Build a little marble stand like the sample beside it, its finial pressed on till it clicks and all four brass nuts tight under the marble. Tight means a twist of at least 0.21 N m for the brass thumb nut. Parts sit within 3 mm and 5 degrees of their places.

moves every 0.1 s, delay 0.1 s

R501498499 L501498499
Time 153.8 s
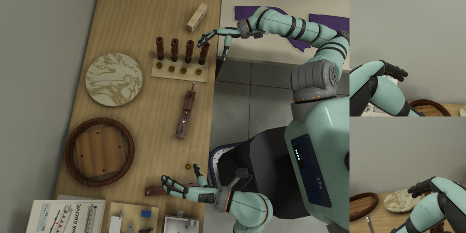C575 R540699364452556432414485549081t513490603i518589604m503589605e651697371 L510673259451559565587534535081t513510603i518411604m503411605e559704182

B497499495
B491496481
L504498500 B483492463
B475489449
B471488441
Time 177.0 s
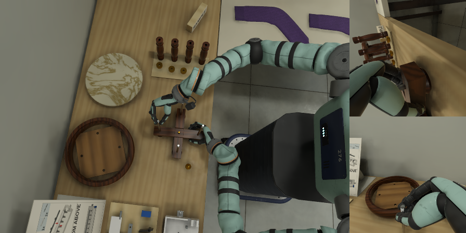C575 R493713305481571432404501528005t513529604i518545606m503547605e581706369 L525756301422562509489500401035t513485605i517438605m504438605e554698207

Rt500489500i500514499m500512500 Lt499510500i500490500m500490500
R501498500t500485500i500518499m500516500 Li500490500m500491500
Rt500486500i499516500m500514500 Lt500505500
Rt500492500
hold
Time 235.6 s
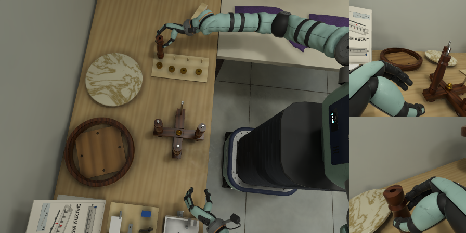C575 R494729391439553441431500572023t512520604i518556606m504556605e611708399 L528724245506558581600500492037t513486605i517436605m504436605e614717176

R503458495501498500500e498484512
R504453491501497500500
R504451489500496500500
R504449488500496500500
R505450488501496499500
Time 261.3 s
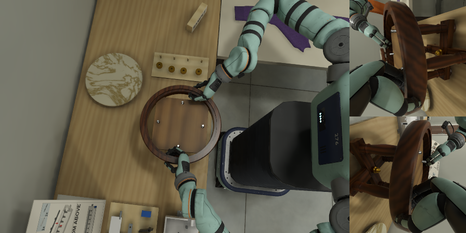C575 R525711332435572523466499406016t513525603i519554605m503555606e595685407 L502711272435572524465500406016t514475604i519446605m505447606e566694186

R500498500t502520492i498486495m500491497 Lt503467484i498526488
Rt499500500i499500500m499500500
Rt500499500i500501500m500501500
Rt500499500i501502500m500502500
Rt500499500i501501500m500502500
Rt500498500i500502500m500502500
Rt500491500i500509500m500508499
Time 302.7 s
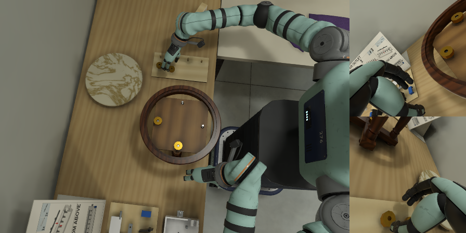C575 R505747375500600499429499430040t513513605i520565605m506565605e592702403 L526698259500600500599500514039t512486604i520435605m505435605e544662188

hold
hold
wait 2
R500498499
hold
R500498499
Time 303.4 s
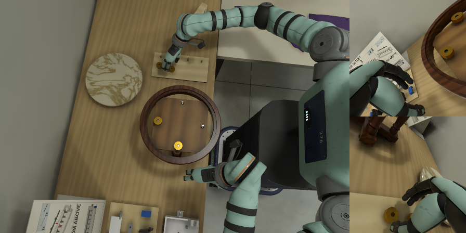C575 R505748375500600499428499431040t513513605i520565605m506565605e592702403 L526698259500600500599500514039t512486604i520435605m505435605e544662188

hold
hold
R501505499
R501511499501500500500
R502513500
R502512499
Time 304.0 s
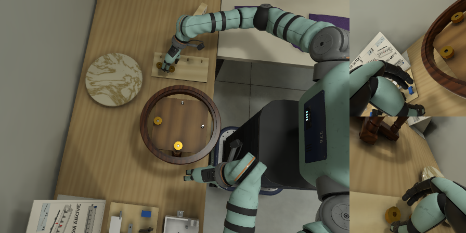C575 R505750375500600500428500431040t513513605i520565605m506565605e592703402 L526698259500600500599500514039t512486604i520435605m505435605e544662188

R501511499
R501509500
R501505500
hold
hold
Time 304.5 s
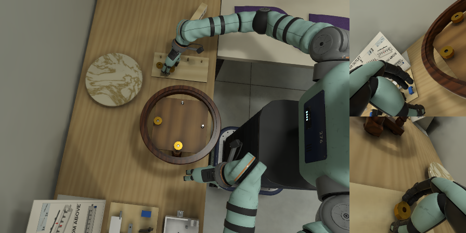C575 R505757375500600500428500431040t513513605i520565605m506565605e592706400 L526698259500600500599500514039t512486604i520435605m505435605e544662188

hold
Rt500506500i500494500m500495500
Rt500512500i500488500m500489500
Rt500512500i500488500m500488500
R501498499t500506500i500496500m500494500
Rt500503499i499499499m500501499
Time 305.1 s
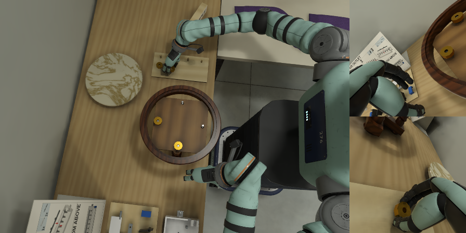C575 R505757375500600500428500431023t513521605i520557606m506556606e592706400 L526698259500600500599500514039t512486604i520435605m505435605e544662188

Rt501509497i499497498m499500498
Rt501513496i499494498m499497498
hold
R501492499t501512497i499491498m500494499
R501482499500499500500
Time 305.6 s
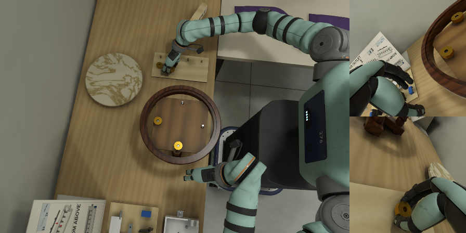C575 R505756375500600500428500431022t513523604i520558605m505558604e592706400 L526698259500600500599500514039t512486604i520435605m505435605e544662188

R501470499500495500500
R501458499500488500500
R501451498500484500500
R502449497500483499500
R502448497500482499500
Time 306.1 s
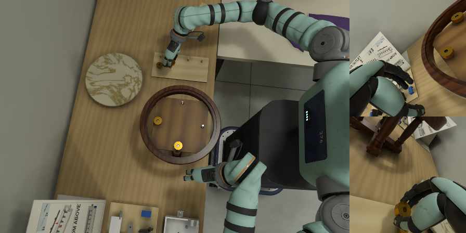C575 R505737374500600501442500419022t512522604i520557605m505557605e589698405 L526698259500600500599500514039t512486604i520435605m505435605e544662188

R502447497499482500500
R502447496499482500500
R503449494500482499500
R505454487500483499500
R509461475500483500500
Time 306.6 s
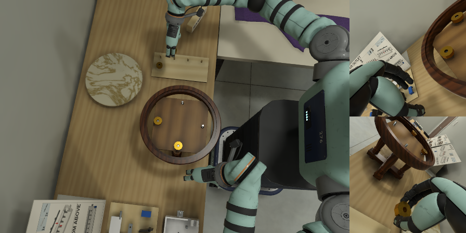C575 R506709372500600500472500404022t512522604i520557605m505557605e580683407 L526698259500600500599500514039t512486604i520435605m505435605e544662188

R513472465500484500500
R516485457500486499500e487501489
R518494453499488499500e488507488
R518498451499490500500
R518499451499490500500
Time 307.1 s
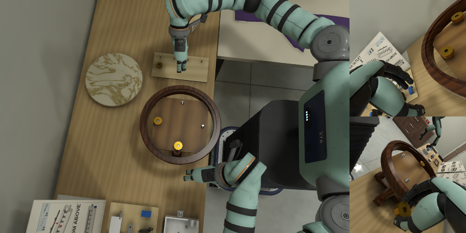C575 R514700350500600500499500400022t512522604i520557605m505557605e574679403 L526698259500600500599500514039t512486604i520435605m505435605e544662188

R518499451499490500500
R518499451500490500500
R519499452500490499500
R519499452499490499500
R518499452499490500500e482508472
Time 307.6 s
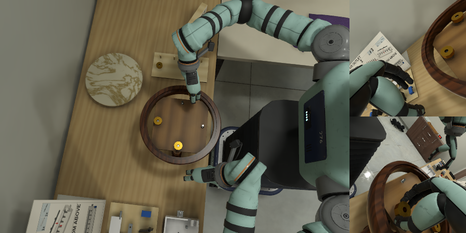C575 R523700324500600501518501402022t512522604i520557605m505557605e566681394 L526698259500600500599500514039t512486604i520435605m505435605e544662188

R518499453499491500500
R518500454499491500500
R514505464499493500500
R508513481500496500500
R504514494
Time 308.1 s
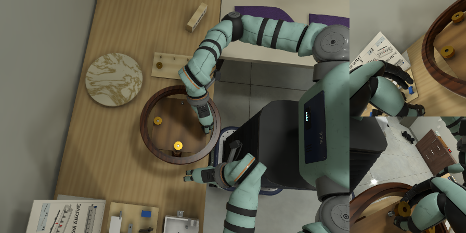C575 R531702300500600500533500406022t512522604i520557605m505557605e557684379 L526698258500600500599500514039t512486604i520435605m505435605e544662188

hold
R501500501
hold
hold
hold
hold
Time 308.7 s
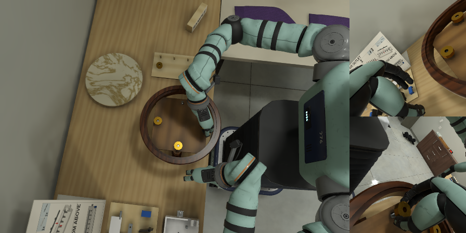C575 R532706300500600500534500406022t512522604i520557605m505557605e557686378 L526698259500600500599500514039t512486604i520435605m505435605e544662188

R501499501
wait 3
R501499503
R501501504
R501502503
R501503501
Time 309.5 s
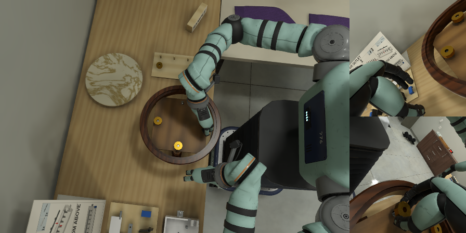C575 R531706301500600500534500406022t512522604i520557605m505557605e558687379 L526698259500600500599500514039t512486604i520435605m505435605e544662188

hold
hold
R501502500
R501504500
R501505501
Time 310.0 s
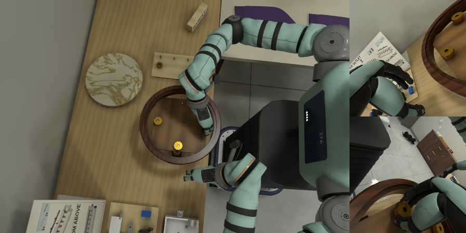C575 R531707301500600500534500406022t512522604i520557605m505556605e558688379 L526698259500600500599500514039t512486604i520435605m505435605e544662188

R501506501
hold
Rt501510498i499493499m500496499
Rt500503500m500498500
Rt500499501i500498500m500500501
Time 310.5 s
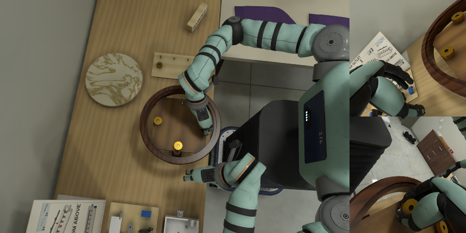C575 R531710301500600500534500406008t513531602i519551604m505552604e559689379 L526698259500600500599500514039t512486604i520435605m505435605e544662188

R501498500t500498501
Rt500501500i500498500m500499500
Ri500499500m500499500
Rt500501500i499500500
Rt500500499i500501500m500501500
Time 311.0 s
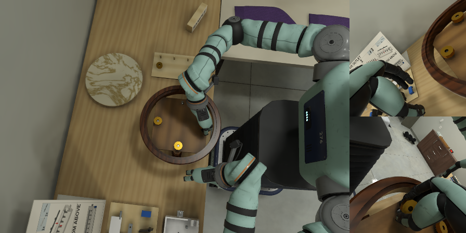C575 R531709301500600500534500406010t513528604i519550605m505551604e559689379 L526698259500600500599500514039t512486604i520435605m505435605e544662188

Rt500499500i500502500m500502500
Rt500498500i500503500m500503500
Rt500497500i500503500m500504500
Rt500490500i500509500m500509500
Rt500488501i501511501m500511501
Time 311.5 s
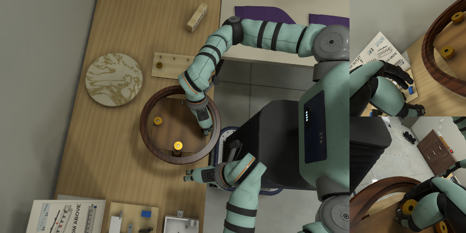C575 R531709301500600500534500406015t513526604i519554605m505554604e559689379 L526698259500600500599500514039t512486604i520435605m505435605e544662188

hold
Rt500494500
Rt500497500i500502500
hold
hold
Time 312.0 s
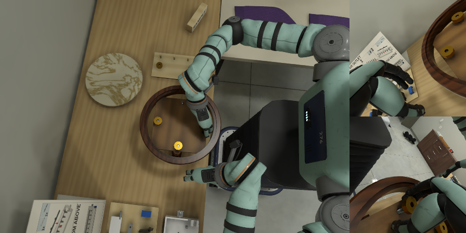C575 R531709301500600500534500406038t512515604i520565606m505565605e559689379 L526698259500600500599500514039t512486604i520435605m505435605e544662188

hold
R501491501
R501478501
R498474507499504500500e497487505
R492482518499512500500e505493514
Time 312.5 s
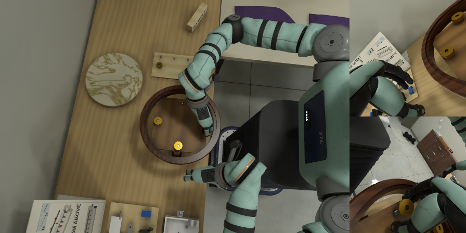C575 R531705301500600500534500406039t512514604i520565606m505565605e557686379 L526698259500600500599500514039t512486604i520435605m505435605e544662188

R488490526500516500500e510496520
R488495528500517500500
R487498528500518500500
R487498528500518500500
R487498527501517501500
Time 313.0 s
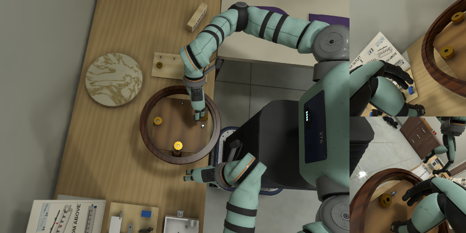C575 R525700314500600499505499400039t512514604i520565606m505565605e563683389 L526698259500600500599500514039t512486604i520435605m505435605e544662188

R487498526501517501500
R487498527500517500500
R487498527500517500500
R488498527500518500500
R488498527500518500500e511500510
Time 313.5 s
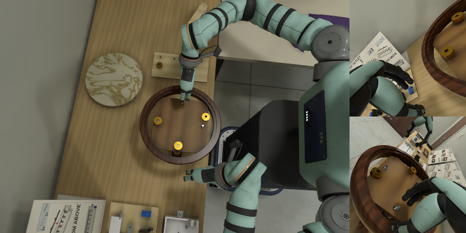C575 R517700329500600500472500404039t512514604i520565606m505565605e570682399 L526698259500600500599500514039t512486604i520435605m505435605e544662188

R487499527501517500500
R487498527501517501500
R488500526500518501500
R487502526500518500500
R487506527500517500500
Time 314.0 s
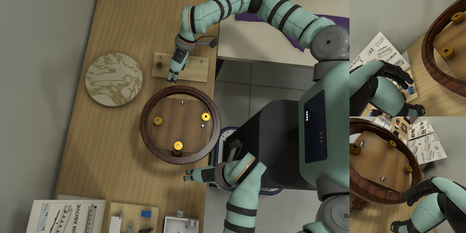C575 R509700345500600500441500419039t512514604i520565606m505565605e577681405 L526698259500600500599500514039t512486604i520435605m505435605e544662188

R487511526500517500500
R487518526501518501500
R488525526501518501500
R488532525500516500500
R489539523500515500500e507523495
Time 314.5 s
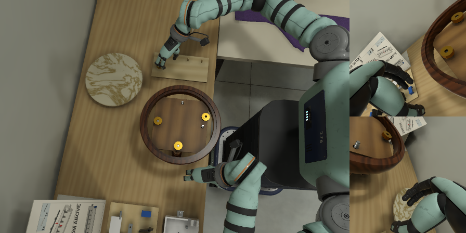C575 R501709360500600499417500444039t512514604i520565606m505565605e582683408 L526698259500600500599500514039t512486604i520435605m505435605e544662188

R490542521501515501500
R490543520501514501500
R490543520501514501500
R490543521501514501500
R491540518501512500500
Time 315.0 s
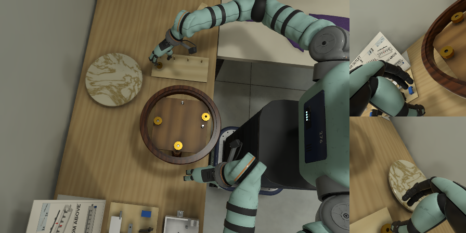C575 R495732373500600499405500469039t512514604i520565606m505565605e586695405 L526698259500600500599500514039t512486604i520435605m505435605e544662188

R493533514501510500500
R496521509500507501500
R499508503
hold
hold
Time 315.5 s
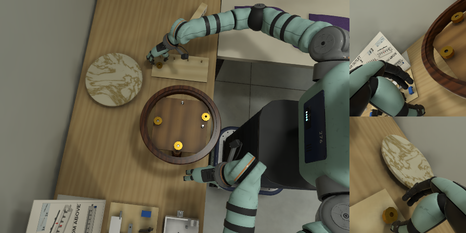C575 R491748380500600499401500484039t512514604i520565606m505565605e586701400 L526698259500600500599500514039t512486604i520435605m505435605e544662188

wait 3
R500498499
hold
R501498499
hold
hold
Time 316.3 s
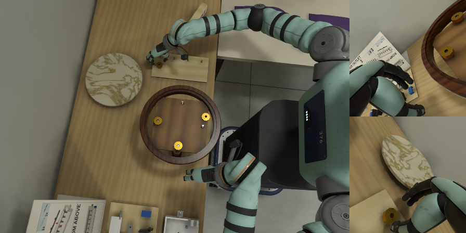C575 R491748380500600499401500484039t512514604i520565606m505565605e585701400 L526698259500600500599500514039t512486604i520435605m505435605e544662188

R501505500501501500500
R502511500
R502512499
R501512500
R501511500
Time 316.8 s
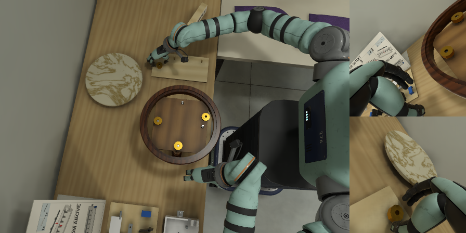C575 R491753380500600500401500485039t512514604i520565606m505565605e586702399 L526698259500600500599500514039t512486604i520435605m505435605e544662188

R502509499
R501505499
hold
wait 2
Rt500506500i500494500m500494500
Rt500512500i500488500m500489500
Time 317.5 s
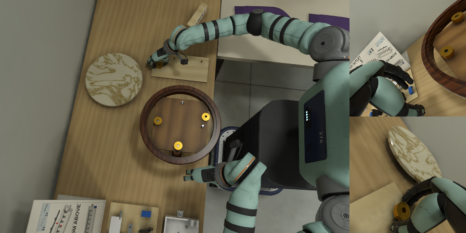C575 R491757380500600500401500485039t512514604i520565606m505565605e586704398 L526698259500600500599500514039t512486604i520435605m505435605e544662188

Rt500512500i500487500m500488500
Rt500502500i500498500m500499500
Rt501504499i499498499m500500499
Rt502510497i499497498m500498498
Rt502513497i499494498m500495498
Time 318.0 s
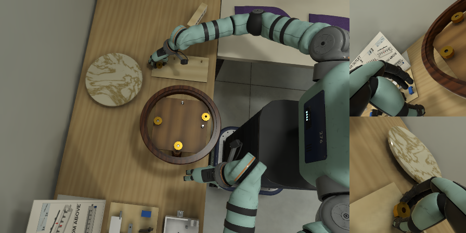C575 R491757380500600500401500485025t512520605i520557606m505558606e586704398 L526698259500600500599500514039t512486604i520435605m505435605e544662188

Rt501511497m500495498
R501492499500499500500t501512497i499491498m500493498
R501481499500498500500t500510497i499492498m500494498
R501472499500494500500t500508498i499493498m500496499
R502467499500487500500
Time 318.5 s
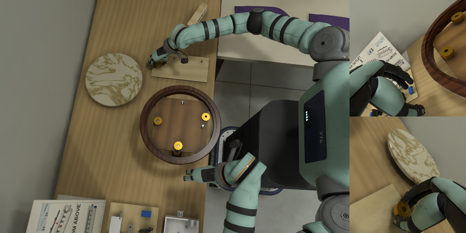C575 R491753379500600500401500484022t513522604i520557605m505556605e586703399 L526698259500600500599500514039t512486604i520435605m505435605e544662188

R502464499500483500500t501511498m500496499
R501463498500482500500t501512497i500493499m500495499
R501463498499481500500t501514496m500495498
R501463498499481500500i499492498
R501463498500481500500
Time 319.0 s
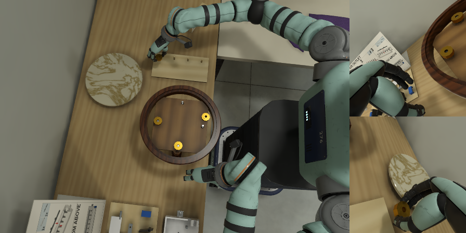C575 R491735379500600500411500455022t512522604i521557606m506556605e583693404 L526698259500600500599500514039t512486604i520435605m505435605e544662188

R502462498500481500500m499494498
R502462498500481499500
R501463498500482499500
R502465496500482500500
R504467493500481500500
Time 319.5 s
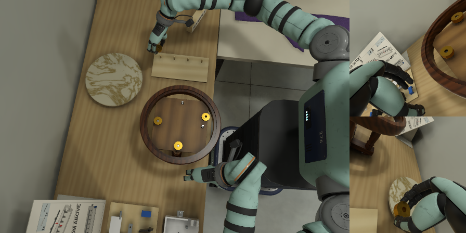C575 R492715378500600500432500426021t512522604i520557605m505556605e577683404 L526698259500600500599500514039t512486604i520435605m505435605e544662188

R505471488500481500500
R507475482500482500500
R510481476500482499500
R513487469500481499500
R516492462500481500500
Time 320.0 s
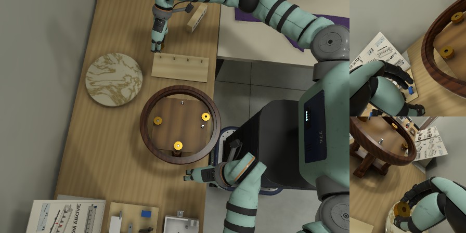C575 R495701370500600500463500407021t512522604i520557605m505556605e571676401 L526698259500600500599500514039t512486604i520435605m505435605e544662188

R518497457500482500500
R519499455499482499500
R519499453499481499500
R519499453500481500500
R519500454500482500500
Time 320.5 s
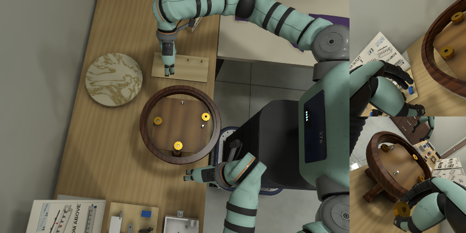C575 R504700347500600500498500400021t512522604i520557605m505556605e566678396 L526698259500600500599500514039t512486604i520435605m505435605e544662188

R519500454499482499500
R519500455499482499500
R515504464500486500500e488508478
R509513480500492500500t502511497i499493498m500496499
R505514493t502509498i499494498m500497499
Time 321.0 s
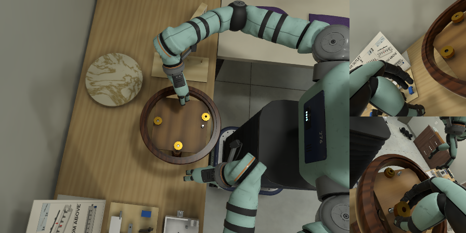C575 R513701323500600501531501405021t512522604i520557605m505556605e559680385 L526698259500600500599500514039t512486604i520435605m505435605e544662188

R502507499499499500500
Rt501509498i499494499
hold
hold
hold
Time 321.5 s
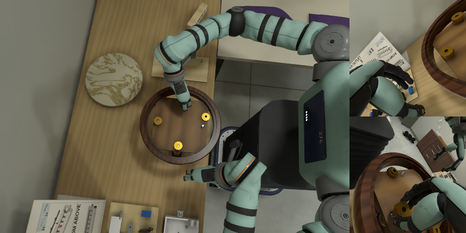C575 R514706321500600500534500406022t513522604i520557606m505556605e559683383 L526698259500600500599500514039t512486604i520435605m505435605e544662188

hold
R502499501
hold
hold
hold
R500500501 L495500510
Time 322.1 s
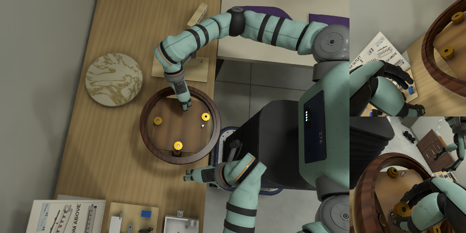C575 R514706321500600500534500406022t513522604i520557606m505556605e559683384 L526698259500600500599500514039t512486604i520435605m505435605e544662188

R500501501 L487501521
R500502502 L481502530
R501503501 L478503536e484514535
Rt499509498 L477502538e486517537
L479504535
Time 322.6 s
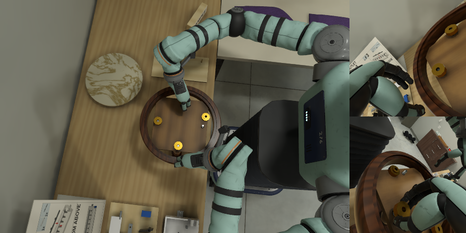C575 R514707322500600500534500406022t513522604i520557606m505556605e559684384 L517700271500600499599500514039t512487604i520435605m505435605e538665200

R501498500 L485508525
L492510514
L498506506
hold
L501499500
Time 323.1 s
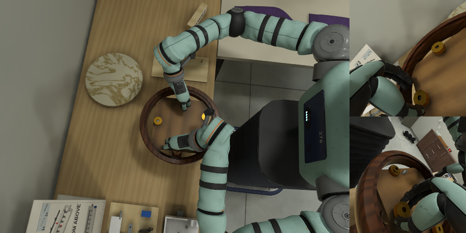C575 R514707322500600500534500406022t511522604i520557606m505556605e559684383 L510704283500600499599500514039t512487604i520435605m505435605e535671212

hold
R501499500 L501500500
R501501500 L501505500
R501503500 L501510500
R501503500 L502511500
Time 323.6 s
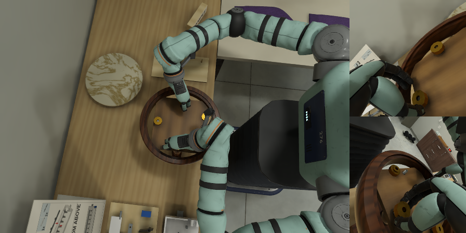C575 R514708322500600500534500406022t511522604i520557606m505556605e559684383 L510705283500600500599500514039t512487604i520435605m505435605e535672212

R501502500t502509498 L502508500
L501504499
hold
hold
Rt502510498i499492498
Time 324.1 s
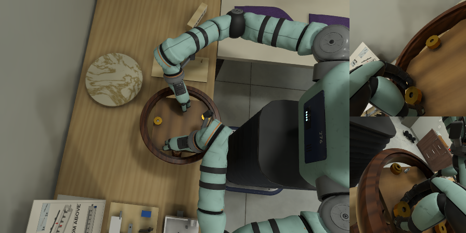C575 R514709322500600500534500406022t512522604i520557606m505557605e560685383 L510710283500600500599500514039t512487604i520435605m505435605e536676212

Rt502511497m500495498
Rt502513496i499491497m500494498
L502498501
Rt502512497
hold
L501498500
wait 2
Rt501506499i499496499m500497499 Lt500497500i500501500m500501500
Rt500500499i500500501m500499500 Lt501493499i500504499m500503499
Rt500499500i500501500m500501500 Lt500497500i500501500m500501500
Rt500498500i500501500m500502500 Lt500501500m500501500
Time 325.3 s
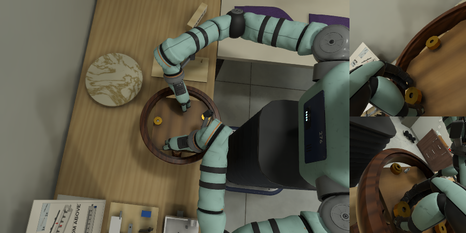C575 R514709322500600500534500406024t512521604i520558606m505557605e560685383 L510709283500600500599500514034t513483604i520437605m505436605e536676212

Rt500498500i500502499m500502499
Rt500497500i500503500m500503500
Rt501493500i500507500m500507500
Ri500505500
hold
hold
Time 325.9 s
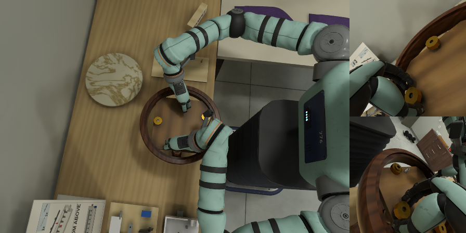C575 R514709322500600500534500406036t512515604i520564606m505564605e560685383 L510709283500600500599500514036t513485604i520436605m505436605e536676212

hold
hold
R502490500 L501490500
R502477500 L502478500
R502471500496501502500 L504475502500504500500e498490501
R504474501489502505500 L508481507501511500500
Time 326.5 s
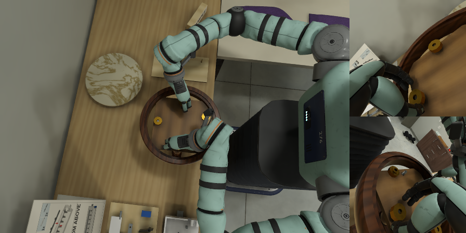C575 R514705322500600500534500406039t512514604i520565605m505566605e559682384 L510705283500600500599500514036t513485604i520436605m505436605e535672212

R505479502485503506500 L511488510500516500500
R505484502483503506500 L512494511500517500500
R505486502483503507500 L512498511500517500500
R505487502483503507500 L512499511500517500500
R505488501483503506500e514525500 L511498511500517500500e503518503
